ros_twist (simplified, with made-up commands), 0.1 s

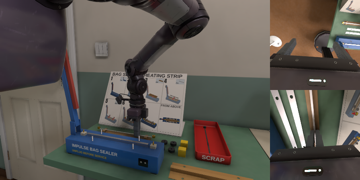R 521 -122 22, 0 0 -100, 100 -2 0, 4. L 494 289 347, 0 0 -100, 0 -100 0, 110. Base. Camera -130 -349 341, 92 33 -18, 34 -94 0

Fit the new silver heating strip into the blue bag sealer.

right_twist: {linear: {x: -0.002, y: 0.007, z: 0.012}, angular: {x: 0.00, y: 0.00, z: 0.00}}
right_gripper: {position: 0.005}
left_twist: {linear: {x: 0.000, y: 0.000, z: 0.000}, angular: {x: 0.00, y: 0.00, z: 0.00}}
left_gripper: {position: 0.110}
cmd_vel: {linear: {x: 0.000, y: 0.000}, angular: {z: 0.00}}
